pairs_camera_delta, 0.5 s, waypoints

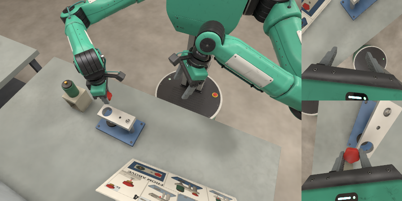R -183 -16 744, 6 51 86, 8 86 -51, 38. L 111 -53 650, -24 57 79, -24 -82 52, 80. Base. Camera 776, -5 -52 -85

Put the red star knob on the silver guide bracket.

R: position x=+48 y=+65 z=-58 rotation rx=-0.5 ry=-2.2 rz=-3.5 grip=-10 | L: position x=+0 y=-1 z=+0 | base forward=+0 left=+0 turn_left=+0.0
